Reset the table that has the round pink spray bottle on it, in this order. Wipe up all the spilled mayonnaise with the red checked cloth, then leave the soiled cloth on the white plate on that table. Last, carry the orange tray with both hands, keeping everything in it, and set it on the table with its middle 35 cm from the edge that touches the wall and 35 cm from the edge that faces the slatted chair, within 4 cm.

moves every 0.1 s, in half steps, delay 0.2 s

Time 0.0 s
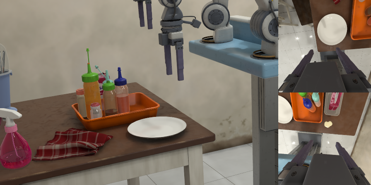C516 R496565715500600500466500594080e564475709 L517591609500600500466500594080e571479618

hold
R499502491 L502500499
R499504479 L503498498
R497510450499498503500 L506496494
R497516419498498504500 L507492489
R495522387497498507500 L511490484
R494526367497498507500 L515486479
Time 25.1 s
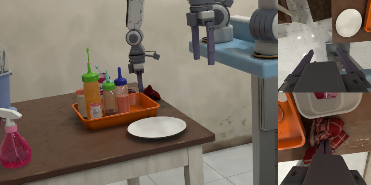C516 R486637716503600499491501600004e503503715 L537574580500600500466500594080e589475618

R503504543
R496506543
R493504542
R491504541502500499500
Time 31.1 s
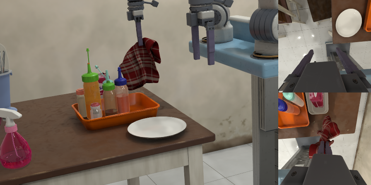C516 R489585728502600500482500598004e545477714 L537574580500600500466500594080e589475618

R544494352498488501500
R544494352498488501500
R540494350498488501500
R536496350498488501500
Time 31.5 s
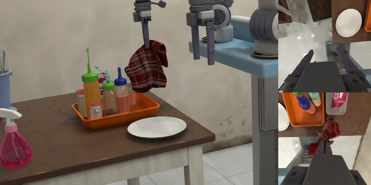C516 R496584705502600501476500597004e553476708 L537574580500600500466500594080e589475618

R529496347498486501500
R523496346497484499500
R515496344497484499500
R508496344497482499500
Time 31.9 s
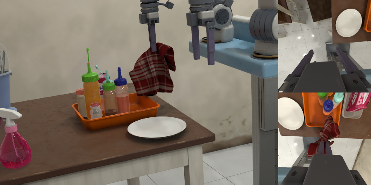C516 R502583681500600501469499595004e555476705 L537574580500600500466500594080e589475618

R502498342498482501500
R496498344498480501500
R489500344498480501500
R483500345497480499500
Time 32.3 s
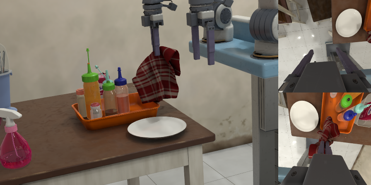C516 R504582657500600501460499592004e549477696 L537574580500600500466500594080e589475618

R480500352497480499500
R479500365497480499500
R482502393498484501500
R487502423498488501500
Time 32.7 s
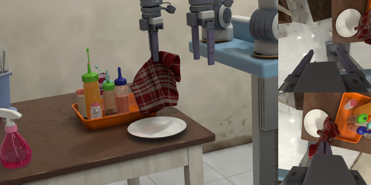C516 R501582632500600501451499587004e542483682 L537574580500600500466500594080e589475618

R492500458
R496500479
hold
hold
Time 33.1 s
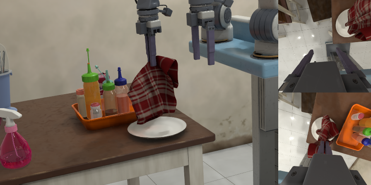C516 R499582618500600500444500583004e538488672 L537574580500600500466500594080e589475618

hold
hold
hold
hold
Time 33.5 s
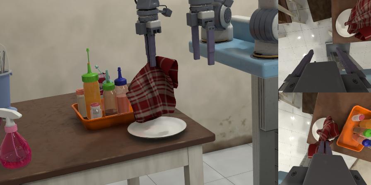C516 R499582617500600500444500583004e538489672 L537574580500600500466500594080e589475618

hold
hold
hold
hold
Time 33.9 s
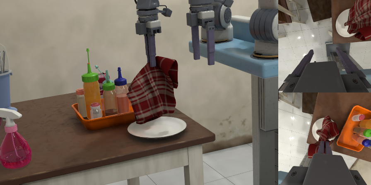C516 R499583617500600500444500583004e538489672 L537574580500600500466500594080e589475618

hold
hold
hold
hold
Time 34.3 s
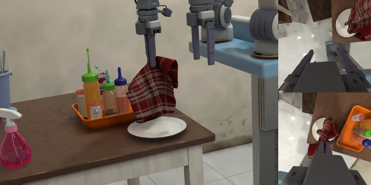C516 R499583617500600500444500583004e538489672 L537574580500600500466500594080e589475618

hold
hold
hold
hold
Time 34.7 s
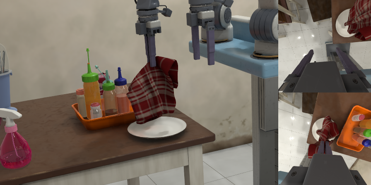C516 R499583617500600500444500583004e538489672 L537574580500600500466500594080e589475618

hold
hold
hold
hold
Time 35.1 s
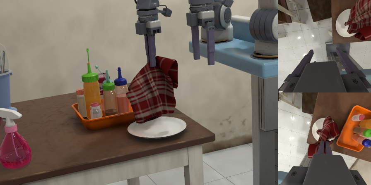C516 R499583617500600500444500583004e538489672 L537574580500600500466500594080e589475618

hold
hold
hold
R500506500e500506500 L500506500e500506500
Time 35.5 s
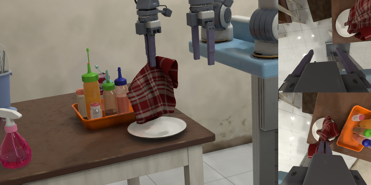C516 R499583617500600500444500583004e538489672 L537574580500600500466500594080e589475618

R500516500e500518500 L500516500e500518500
R500532500e500532500 L500532500e500532500
R500546500e500546500 L500546500e500544500
R501558502e499554498 L500558500e497552499
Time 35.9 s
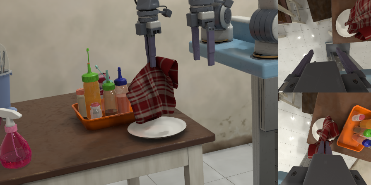C516 R499583617500600500444500583004e538490672 L537575580500600500466500594080e589476618

R501568502e498558497 L500568500e495556496
R500566500e498558497 L500566500e496556498
R500560500e499558498 L501560502e499556498
R500556500e499556498 L501556502e500556500
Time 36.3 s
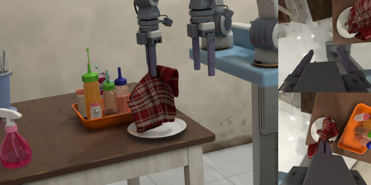C516 R499592617500600500444500583004e537497672 L537583580500600500466500594080e589484617

R500552500e500556500 L500554500e501556502
R500554500e500556500 L500554500e500556500
R500552500e500556500 L500552500e501556502
R500554500e500556500 L500554500e500556500
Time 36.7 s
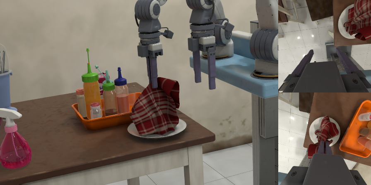C516 R499602617500600500444500583004e537506671 L537593580500600500466500594080e588493617

R500556500e500556500 L500556500e500556500
R500556500e500556500 L500556500e500556500
R500556500e500556500 L500556500e500556500
R500556500e500556500 L500556500e500556500
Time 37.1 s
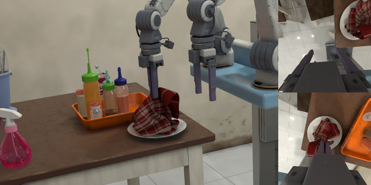C516 R499610617500600500444500583004e537515671 L537601580500600500466500594080e589502617

R500556500e500556500 L500556500e500556500
R500554500e500556500 L500554500e501556502
R500556500e500556500 L500554500e500556500
R500552500e500556500 L500552500e503556501
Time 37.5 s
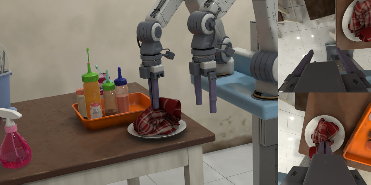C516 R499619617500600500444500583004e537524671 L537611580500600500466500594080e588510617

R500544500e502554503 L500544500e505556504
R500532500e502542503 L500532500e505544504
Le505528504
hold
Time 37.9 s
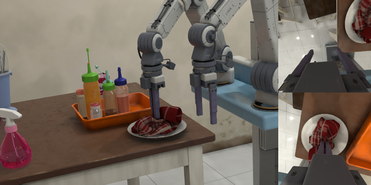C516 R499628617500600500444500583004e537533671 L537619580500600500466500594080e589519617

hold
hold
R501502502500500500523
R501500502
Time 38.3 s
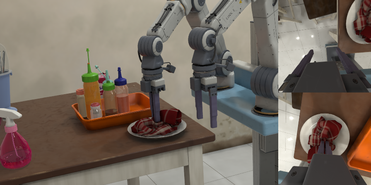C516 R499630617500600500444500583004e538536672 L537621580500600500466500594080e589523618

R500498500500500500529
R500496500
R500490500
R500476500
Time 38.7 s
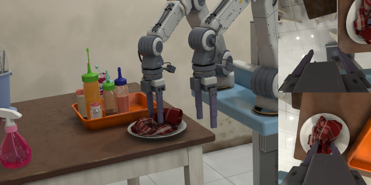C516 R499630617500600500444500583045e538536672 L537621580500600500466500594080e589523618

R500456500
R501426502
R502404511 L499500503
R505398535 L492498510499500503500
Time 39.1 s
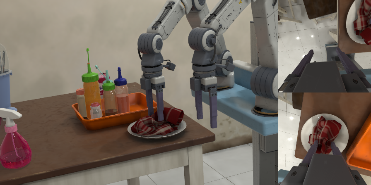C516 R499627617500600500444500583045e538536673 L537621580500600500466500594080e589523618

R509406563 L482496521500500504492
R512430599 L460490542500498512500
R517454624 L439486564501498516487
R519472642 L421480585499498522500
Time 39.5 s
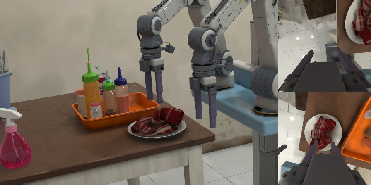C516 R499612621500600500444500583045e542531679 L536621581499600500466500594077e590523618

R520482648 L408478598500498526492
R515486651500502500500 L401476605501498528500
R509490653498504501503 L398476609501498528493
R493496651493506504500 L397474610502498529500
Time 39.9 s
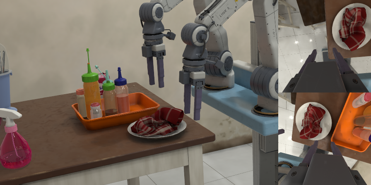C516 R502605642500600499444500583045e551525695 L525618592489599499465497594056e592523620

R478500649490510506493 L397474610502498529493
R457508643486514511500 L398474609502498529500
R440512637482518513488 L398474609502498529492
R423516629477522517500 L398478609501498528500
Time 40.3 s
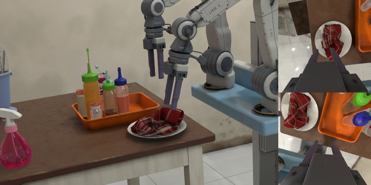C516 R502604666498600496447503584045e562523708 L509614609474597499465491593042e591523622

R411520622476524518495 L398484604501498528497
R405528612475526520500 L405504593501498523500
R405540597477524519500 L417522578502498518500
R417556571482520516500 L430544561500500512500
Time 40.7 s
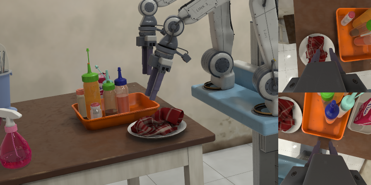C516 R491606686490598484455510589028e567523710 L493611626460592499465486593031e585523623

R434570542488514510500 L442556546
R456568516 L456554532500500504500
R473556503498504504500 L470544519
R486534497 L483526511
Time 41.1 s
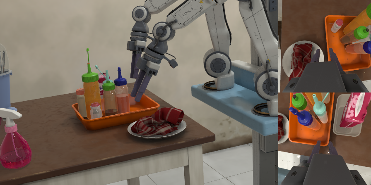C516 R478614699479594474465517592028e558523710 L480616637453588498465483592031e574526626

R493518497 L492514505
hold
L500502500
hold
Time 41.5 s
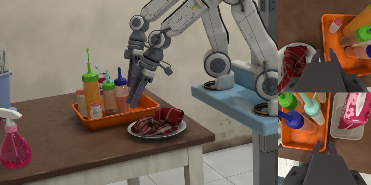C516 R475621699477594474466518592028e552523710 L477621640452588499465483592031e568527628

hold
hold
R499508498 L496506500
R495516496 L491516501
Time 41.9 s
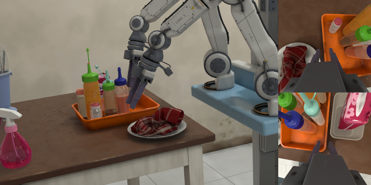C516 R474621699477594474466517592028e552523710 L476622640452588499466483592031e568528628

R490532492 L483530499
R487544487 L476542499
R486554485 L471550499
R486556485 L471552499
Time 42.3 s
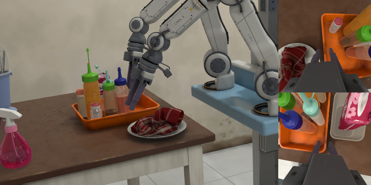C516 R474623699477594474466517592028e550524710 L475624640452588499466483592031e566528629

R489550486 L476548499
R490542488 L478540499
R492532491 L483530499
R494526494 L486522500
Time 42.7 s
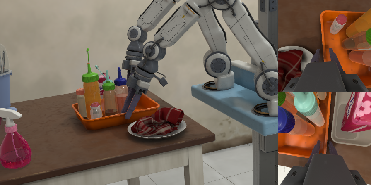C516 R472632696477594474466517592028e543525710 L471632640452588499466483592031e559532630

R497516495 L493516500
hold
hold
R500500500500500500472 L500500500500502500468
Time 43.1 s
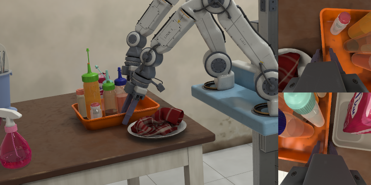C516 R470636695477594474466517592028e539526710 L468636640452588499465483592031e555534630

hold
hold
hold
R499500503501500502500
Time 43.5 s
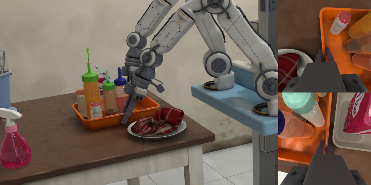C516 R470637695477594474466518592003e538527710 L468636640452588499466482592002e555534630

hold
hold
hold
hold
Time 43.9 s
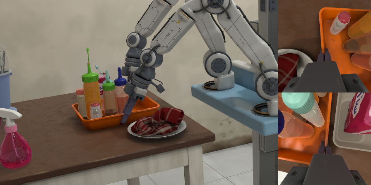C516 R470637695477594473466518592003e538527710 L468636640452588500466482592002e555534630

R498496501 L501496497
R498492501 L501492497
R498484501 L501484497
R499474503 L502474499
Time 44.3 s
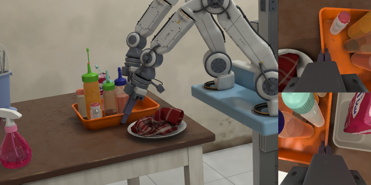C516 R470637695477594473466518592003e538527710 L468636640452588500466482592002e555534630

R499468503 L499468498
R499466503 L499466498
R497470502 L497470499
R497476502 L497476499
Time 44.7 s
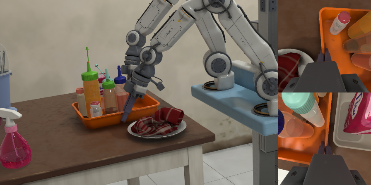C516 R471634695478594473466518592003e540526710 L469634640453588500466482592002e556533630

hold
hold
hold
hold
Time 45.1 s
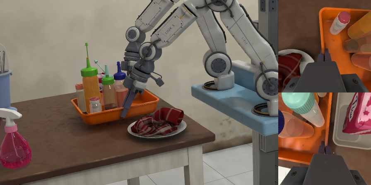C516 R471631695478594473466518592003e542525710 L468631640453588500466482592002e558532629

R497492499 L498492497
R493486497 L496488493
R487478491 L490478488
R482468486 L484468482
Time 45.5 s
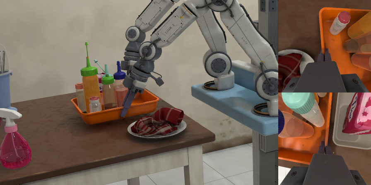C516 R470631695478594473466518592003e542525710 L468630640452588500466482592002e558532629

R470460479 L472460475
R460454473 L460456471
R442458468 L444460464
R430464464 L431466461
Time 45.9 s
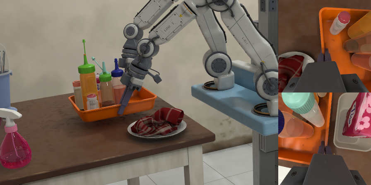C516 R468627692478594473466518592003e543525709 L466626638453588500466482592002e558532628

R417476462 L417478458
R410486462 L410488458
R404498464 L406498460
R402506465 L404506461498498501500
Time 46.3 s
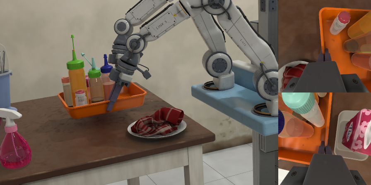C516 R458621687478594473466518592003e537527708 L456621633453588500466482592002e553535626

R403514469 L406514467
R407520473 L410520469
R413528479 L414530476
R416534482 L419534480
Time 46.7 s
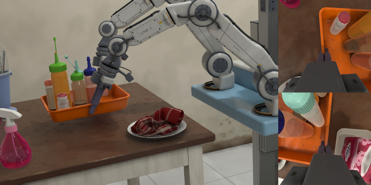C516 R443622681479594473466518592003e524533705 L441622627453588500466482592002e541544624

R423538487 L426536483
R429538488 L432536486
R443534491 L443534489
R454530494 L457530492
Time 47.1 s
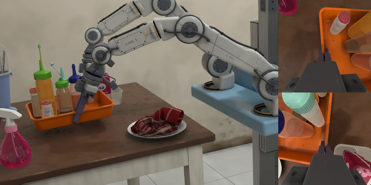C516 R430627678479594473466518592003e512541703 L427627623453588500466482592002e529556623

R467524497 L470524493
R476520499 L479520497
R483518499 L486518497
R488516500 L490518499
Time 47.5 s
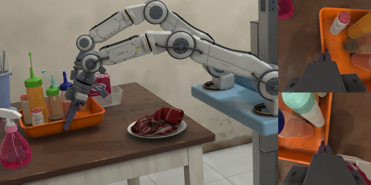C516 R422633676478594473466518592003e505548702 L420633622453588500466482592002e523567622

R491514501 L493516500
R494512502 L494512499
L497508499
hold
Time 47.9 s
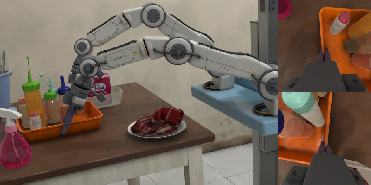C516 R420636676478594473466518592003e502551702 L417636622453588500466482592002e521571622

hold
R500498500500500500500
hold
hold
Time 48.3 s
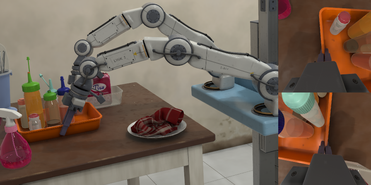C516 R419637676477594473466518592003e502551702 L417636622452588500466482592002e520572622

hold
hold
hold
hold
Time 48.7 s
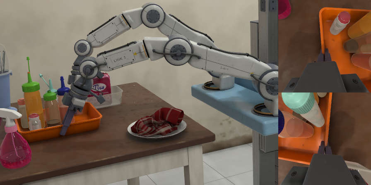C516 R419637676477594473466518592003e502551702 L417636622452588500466482592002e520572622

hold
R500498500500500500522 L502504499499500498522
R500500500 L502506499
hold
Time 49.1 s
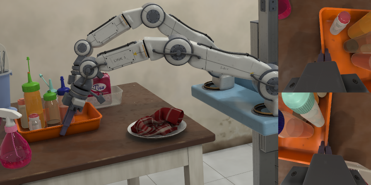C516 R419637676477594473466518592003e502551702 L417636622452588500466482592002e520572622

hold
hold
R501496502 L503494501
R503486505501500502500 L507484500
